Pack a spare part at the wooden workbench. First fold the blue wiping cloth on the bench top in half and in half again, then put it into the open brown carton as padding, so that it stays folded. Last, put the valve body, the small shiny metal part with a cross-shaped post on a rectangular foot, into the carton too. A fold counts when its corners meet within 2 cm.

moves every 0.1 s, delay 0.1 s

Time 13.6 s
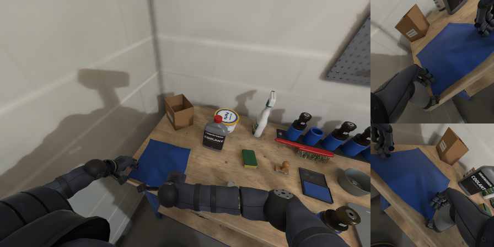C544 R484670318500600500512500599035t515522624i521572625m504572625r488573622l473575609e559605276 L432671335500600500457500410035t515478624i521428625m504428625r488427622l473425609e377599250

L500505499
Lm500499501
R500504500 L500505499
Rm500501501
Li501498500
hold
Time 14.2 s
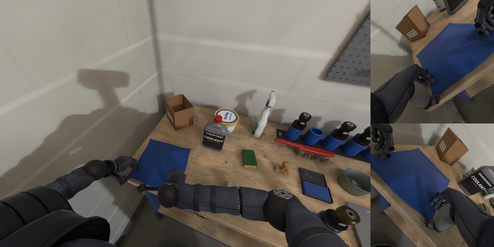C544 R484671318500600501512499599035t515522624i521571625m504572625r488573622l473575609e559605276 L432671335500600501457501410035t515478624i521429625m504429625r488427622l473425609e377599250

Lm500498501
Rt500504500i500497500m500497501r500496500l500496500 Lt500496500i500502501m500503501r500504500l500504500
Rt500505500i500496500m500496500r500495500l500495500 Lt500495500i500503501m500504500r500505500l500505500
Rt500505500i500496500m500495500r500495500l500495500 Lm500505500r500505500l500505500
Rt500505500i500495500m500495500r500495500l500495500 L499505499t500496500i500505500m500505500r500505500l500505500
R500503498t500504500m500496500r500495500l500495500 L499504498t500496500i500506500m500505500r500505500l500505500
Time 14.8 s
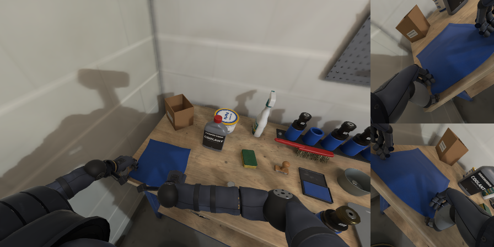C544 R484671318500600501512499599028t515526624i521569625m504569625r488568622l473570609e559605276 L432671335500600501457501410028t515474624i521431626m504432625r488432622l472430609e377599250

R500503498t500504500i500495500m500496500r500495500l500495500 Lt500496500m500505500r500505500l500505500
Rt500504500i500495500m500496500r500495500l500495500 Lt500496500i500506500m500505500r500505500l500505500
Rt500504500i500495500m500496501r500495500l500495500 Lt500496500i500506500m500505500r500505500l500505500
Rt500504500i500495500m500496501r500495500l500495500 Lt500496500i500506500m500505500r500505500l500505500
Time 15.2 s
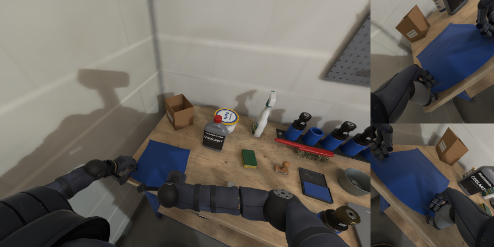C544 R484670318500600501512499599018t515531624i521564625m504563625r488562622l472563609e559605276 L432671335500600501457501410018t515469624i521436626m504438625r488439622l472436609e377599250

Rt500505500i500495500m500496500r500495500l500495500 Lt500496500i500507500m500505500r500505500l500505500
Rt500505500i500494500m500495500r500494500l500495500 Lt500496500i500507499m500505500r500505500l500505500
R500503499t500505500i500494500m500495500r500494500l500495500 Lt499495500i500507499m500505500r500505500l500505500
Rt499505500i500494500m500495500r500494500l500495500 Lt499495500i500507499m500505500r500505500l500505500
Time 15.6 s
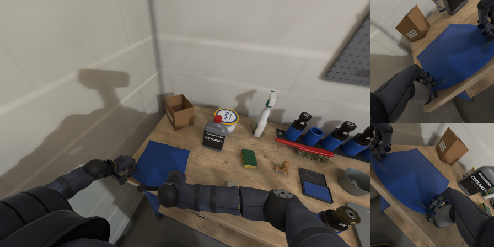C544 R484670318500600500512500599009t516536625i521560626m504559625r488556622l472558609e559605276 L432671335500600501457501410008t516466624i521442626m504443625r488444622l472442609e377599250

Rt499505500i500493500m500495500r500494500l500495500 Lt500495500m500505500r500505500l500505500
Rt500506499i500493499m500495500r500495500l500495500 Lt500493500i500501500m500505500r500506500l500505500
Rt500509499i500497499m500494500l501495500 Lt500495499i500500499m500506499l500505500
Rt500505499m500494500 Lt500491497i500506498m500503498
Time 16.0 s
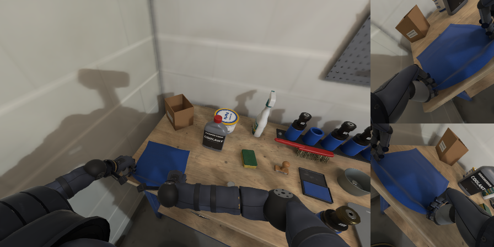C544 R484670318500600500512500599003t515537626i521555627m504555626r487548622l472551609e559605276 L432670335500600501457501410003t515464626i521445626m504447626r487451622l472449609e377599251

R500503499t501516495i499490497m500496498 L498504499t501479492i499513496m500506497
Rt503527489i499482494m500493496 L498504499t503468486i499519493m501509495
Rt504536482i498478491m501490494 Lt504465483i499520492m501510495
hold
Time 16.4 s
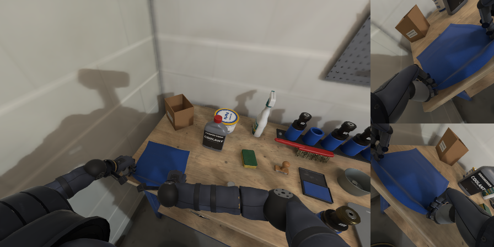C544 R484670318500600500512500599000t515538626i523553626m504554626r488547622l473549609e559605276 L432670335500600501457500410000t516462625i523447626m504449625r488453622l472451609e377599250

Ri496480491
R500503499t504535483m500490495 Li500520491
hold
hold
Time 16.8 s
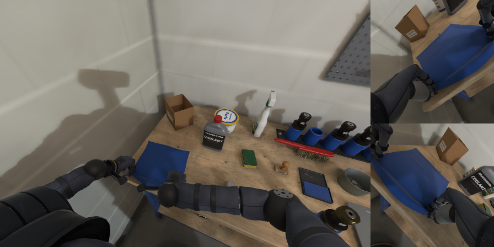C544 R484670318500600500512500599000t515539625i522554627m505554626r488547622l473549609e559605276 L432671335500600500457500410000t516461625i520446626m504449625r488453622l472451609e377599251

hold
hold
hold
L500505499
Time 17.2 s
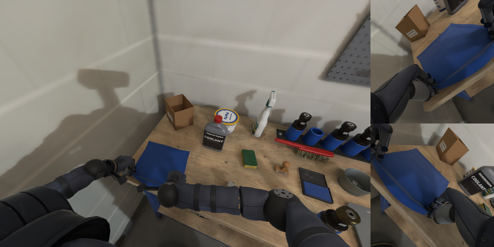C544 R484670318500600500512500599000t515539625i521554627m504554626r488547622l473549609e559605276 L432671335500600501457500410000t518461625i523446626m505450624r488453622l472451609e377599251

hold
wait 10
R502494505e502500499 L502496504
R504484510e504500499 L504486509
R506475516e506497501 L506476516
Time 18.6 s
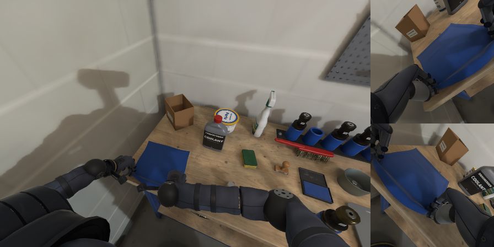C544 R485668319500600500512500599000t515540625i521554627m504554626r488547622l473549609e560605276 L432669336500600500457500410000t518461625i523446627m505450624r488453622l472451609e377598252

R507471520e506491506 L507470520500499500500
R509471526e505485510 L509471526
R511476531e504484511 L510476531
R512485537e502486509 L512485537
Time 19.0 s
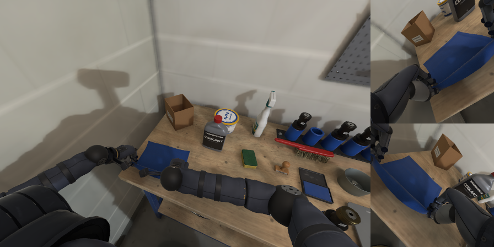C544 R488656329500600500512500599000t515540625i521554627m504554626r488547622l473549609e562599279 L436657346500600500458500409000t518461625i523446627m505450624r488453622l472451609e376597264

R513495539 L513494540
R513505539 L513504540
R513512537 L512512537
R512517532501500500500 L511517531
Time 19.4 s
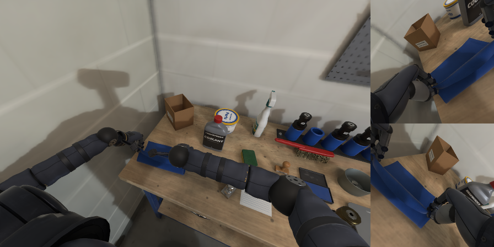C544 R493655343500600499512501599000t515540625i521554627m504554626r488547622l473549609e561596281 L440655361499600499458499409000t518461625i523446627m505450624r488453622l472451609e382600275

R510520526 L509520526
R507521520 L507520520
R505519514 L505519514
R503515507 L503515508
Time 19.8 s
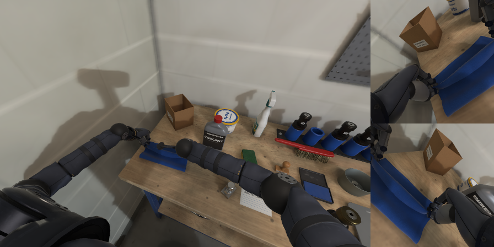C544 R498664356500600499512501599000t515540625i521554627m504554626r488547622l473549609e555596281 L445664374500600499458499409000t518461625i523446627m505450624r488453622l472451609e393608285

R501511503 L502510504
R501506501 L500505501
hold
hold
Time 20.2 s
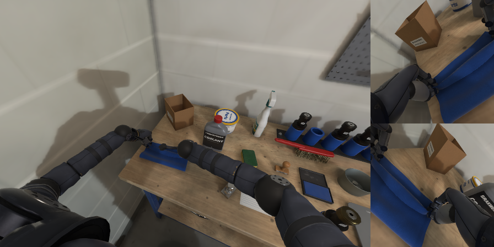C544 R498668358500600500512500599000t515540625i521554627m504554626r488547622l473549609e553597281 L445668375500600500458500409000t518461625i523446627m505450624r488453622l472451609e395610286

hold
Rt504530486i498482492m500493496r500502500l499502500 Lt501471486i496517492m500504497r500498500l500498500
Rt502512494i499496497m500503498r500507500l498510501 Lt499488494i498502498m500494500r500493500l499490501
R500499500t500489499i499512500m500511499r499518500l498521501 L500499500t498510499i499488499m500486500r499483501l499478501
Rt498481500i497519500m500516500r500519500l500523500 Lt498519500i501486500m500483501r500480500l500477500
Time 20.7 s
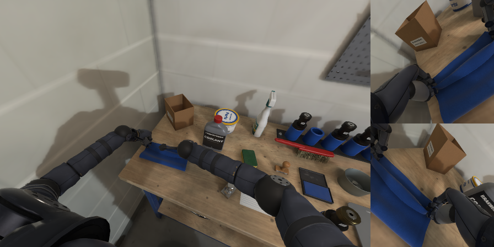C544 R498668358500600500512500599000t516540625i524555626m504556625r487551622l471554610e553597281 L445668375500600500458500409000t517459624i521442627m504448624r488449622l471446610e395610285

Rt500478500i498516499m500515500l501515499 Lt498522501i500484499m500484501r500486500l501485499
Rt500487500i499511499m500510500r501509500l501507499 Lt499514500i500490499m500488501r501492499l502493499
Rt500496500i499503499m500504500r500506500l501503499 Lt500504500i500497499m500494500r500494500
Rt500501500 Lm500498500
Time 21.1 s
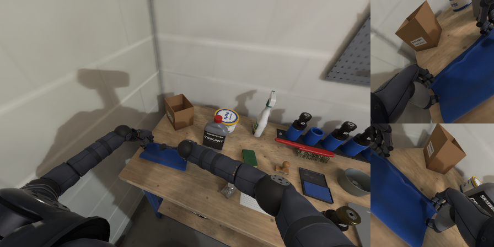C544 R498668358500600500512500599037t515520624i521572625m504572625r488569622l472573609e553597281 L445668375500600500458500409037t515480624i521427625m504429625r488431622l472427609e395609285

Rm500499500 Lr500497500l500499500
Rm500499500
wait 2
R500499499 L501499500
R500498499 L501498499
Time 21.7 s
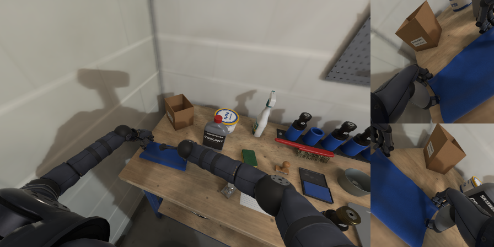C544 R498667358500600500512500599035t515522624i521572625m504572625r487572622l472574609e553597281 L445668376500600500458500409036t515479624i521428625m504428625r488428622l473426609e395609286

R500491500 L500493499
R500481500 L500487500
R502471496500501500500e513493503 L500481500500501500500
R504464489500502500500 L500477500500502500500
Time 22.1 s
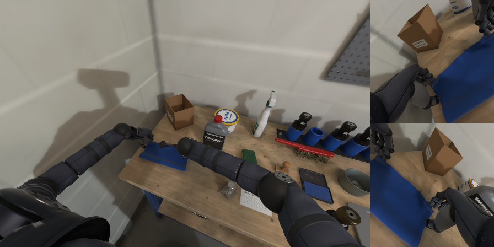C544 R498660357500600500513500599035t515522624i521572625m504572625r487573622l472574609e557594282 L445663375500600500457500410036t515479624i521428625m504428625r488428622l473425609e393607286

R507461480501504500500 L500480499500505500500
R510463471501506499500 L500488499500509500500
R512464466501506499500e528487501 L500495499500512499500
R512465464501506499500e526480503 L500499499500513499500
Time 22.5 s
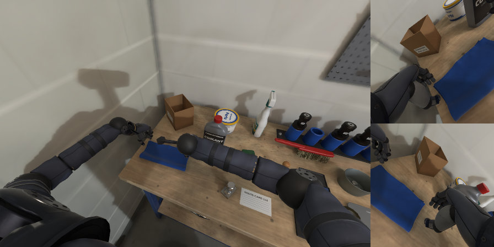C544 R501645348501600502519498598035t515522624i521572625m504572625r487573622l473574609e566591283 L445657375500600500449500414036t515479624i521428625m504428625r488428622l473425609e390604287

R516467465501507499500e525471505 L500500499500514499500
R522469467501507499500e526474502 L500500499501514499500
R531475472501507499500e530482496 L499500498501513499500
R541483478501506499500e535479492 L500499498500513499500
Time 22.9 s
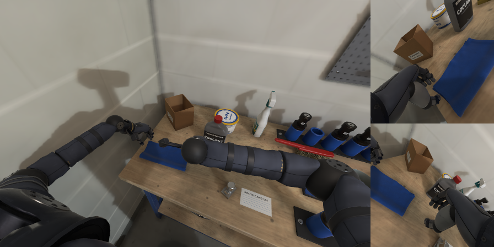C544 R512629332502600506530494595035t515522624i521572625m504572625r487573622l473574609e582580283 L445657375502600501430502428036t515479624i521428625m504428625r488428622l473425609e389601289

R548488483500505499500e539479487 L500499499500514499500
R550491486500505499500 L501500499500514499500
R550493486500505499500 L501500499500514500500
R550492487501505499500 L500500499500513500500
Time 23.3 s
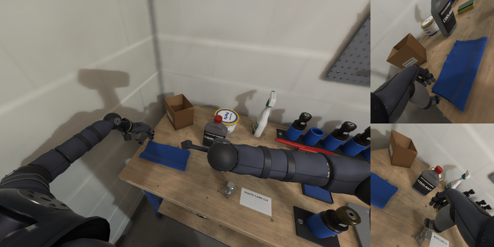C544 R530625326504600507537492593035t515522624i521572625m504572625r487573622l473574609e595574277 L445657374503600500418502443036t515479624i521428625m504428625r488428622l473425609e390600291

R550492487501505499500 L499500499500513499500
R549492487501505499500 L499500498500514499500
R549492487501505499500 L500499498501514499500
R549492487501505499500 L500500499501513499500
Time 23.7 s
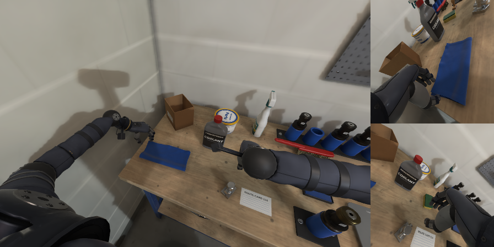C544 R555621320506599509544489589035t515522624i521572625m504572625r487573622l473574609e615568260 L445657374504600500407504464036t515479624i521428625m504428625r488428622l473425609e393601294

R549492487501504500500 L500500499500513500500
R550492488501504500500 L500500499500513500500
R550492488501505499500 L500499499500513499500
R549492487501505499500 L499499499500514499500
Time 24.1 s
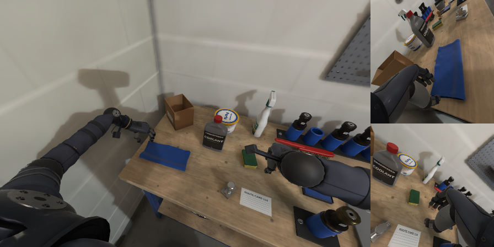C544 R577618314507599510550488586035t515522624i521572625m504572625r487573622l473574609e627564241 L445657373505600500402505483036t515479624i521428625m504428625r488428622l473425609e396601298

R548492487501505499500 L499500499500514499500
R549492487501505499500 L500500499500513500500
R549491487501505499500 L500500499500513500500
R550491488502505499500 L500500499500513499500
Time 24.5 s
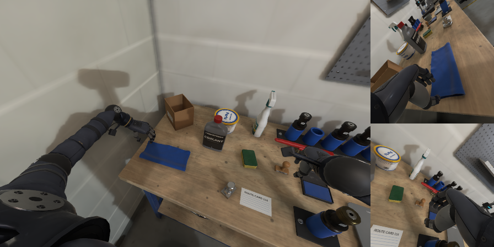C544 R596615309509599511555486582035t515522624i521572625m504572625r487573622l473574609e632561226 L445657373506600499400506501036t515479624i521428625m504428625r488428622l473425609e399601301

R548492488502505500500 L500500499500512499500
R545493488501504500500 L500499499501510500500
R541493489501504499500 L500500499501509500500
R535494491501504499500 L499500499500508500500
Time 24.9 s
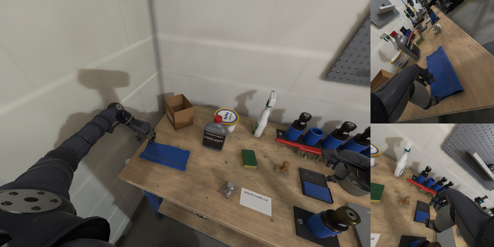C544 R619611303510599513561484577035t515522624i521572625m504572625r487573622l473574609e634558205 L445657372507600499402507520036t515479624i521428625m504428625r488428622l473425609e403600306

R527495493501503499500 L500500500499506500500
R519497496 L500500501500504500500
R511498498500501500500 L500500500500503500500
R505499498
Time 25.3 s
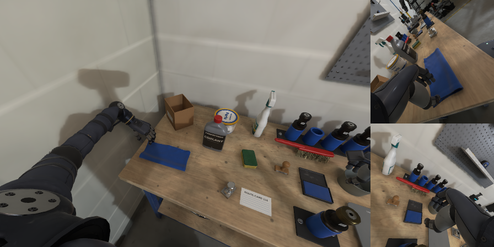C544 R628609301511599513563483575035t515522624i521572625m504572625r487573622l473574609e633558200 L445657372507600498404507527036t515479624i521428625m504428625r488428622l473425609e405600308

R502499499
hold
hold
L499511500
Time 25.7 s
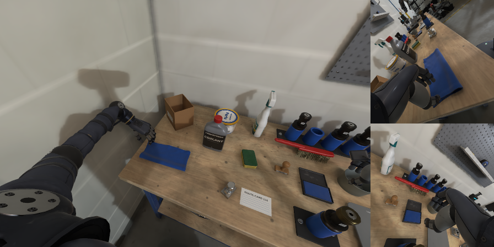C544 R629609301511599513564483575035t515522624i521572625m504572625r487573622l473574609e633557199 L445657372507600498404507528036t515479624i521428625m504428625r488428622l473425609e406600308

L499523499
L500528499
L500527500
L500520500
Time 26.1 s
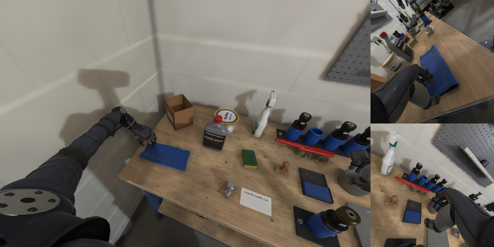C544 R629609301511599513564483575035t515522624i521572625m504572625r487573622l473574609e633557199 L445666372507600498404507528036t515479624i521428625m504428625r488428622l473425609e409602308

L500513500
L500506500
L499503500
hold
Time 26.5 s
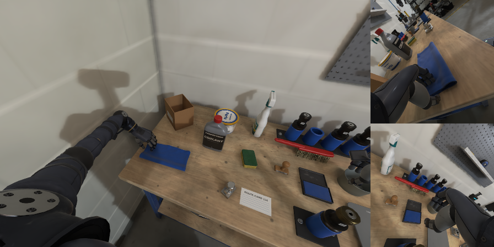C544 R628609301511599513564483575035t515522624i521572625m504572625r487573622l473574609e633557200 L445671373507600498404507528036t515479624i521428625m504428625r488428622l473425609e412603310

Lm500500501
hold
Lt499499500
Lt499496500i500503500m500504500r500504500l500503500
Lt500495500i500504500m500505500r500505500l500504500
Lr500505500l500504500
Lt500496500i500504500m500505500r500505500l500505500
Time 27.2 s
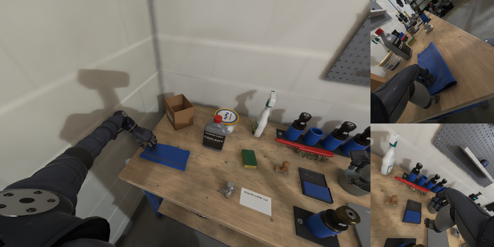C544 R628609301511599513564483575035t515522624i521572625m504572625r487573622l473574609e633557199 L445671373507600498404507528031t515476624i521430625m504430625r488430622l473428609e412603310

L498504500t500496500i500504500m500505500r500505500l500505500
Lt500496500i500504500r500505500l500505500
L498504499t500496500i500504500m500505500r500505500l500505500
Lt500496500i500504500m500505500r500506500l500506500
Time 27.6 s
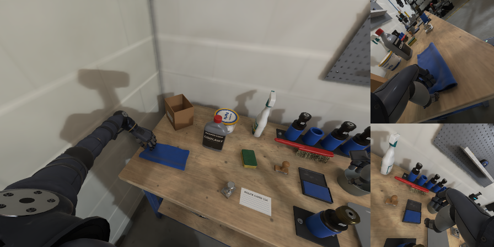C544 R628609301511599513564483575035t515522624i521572625m504572625r487573622l473574609e633557199 L445671373507600498404508528023t515471624i521433625m504435625r488436622l472433609e412603310

L497505500t500496500i500505500r500506500l500506500
L497505500t500496500i500505500m500505500r500506500l500506500
Lt500496500i500505500r500506500l500506500
Lt500495500i500505500m500505500r500506499l500506500
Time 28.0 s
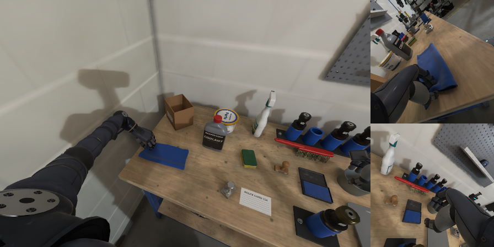C544 R628609301511599513564483575035t515522624i521572625m504572625r487573622l473574609e633557200 L445670373508600498404508528014t515467625i521438626m504439625r488443622l472441610e412604310

Lt500495500i500506500m500505500r500506499l500506500
Lt500494500i500507500r500506499l500506500
Lt500493499i500502499m500500499r500505500l500505500
L497505500t500492499m500500499r500504500
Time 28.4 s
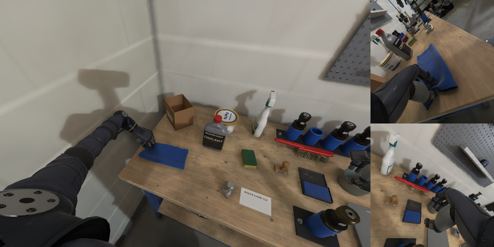C544 R628609301511599513564483575035t515522624i521572625m504572625r487573622l473574609e633557200 L445670373508600498404508528009t515465625i521441627m504442626r487449621l472448610e412603310

Lt501491497i499508498m500503499r500499500l501499499
Lt502480493i499515496m500507498r500499500
Lt504471487i499521493m500510497
Lt504470485i499521492m500511496
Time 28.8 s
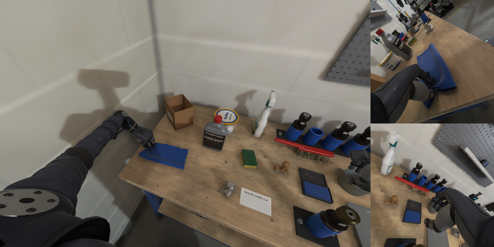C544 R628609301511599513564483575035t515522624i521572625m504572625r487573622l473574609e633557199 L445670373507600498404508528004t515460624i521442626m504441625r487451622l473449609e412603310

hold
Lt504471485i496519492
hold
Li493516493r500501500l500501500
hold
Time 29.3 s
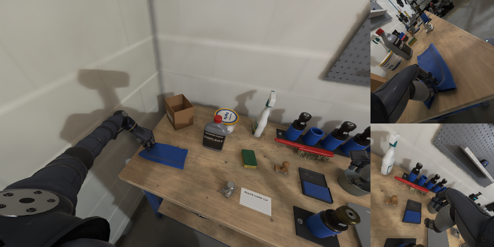C544 R628609301511599513564483575035t515522624i521572625m504572625r487573622l473574609e633557199 L445670373507600499404507528000t516458624i526446626m504443625r487451622l473449609e412603310

Li493517492
hold
hold
Li502519492
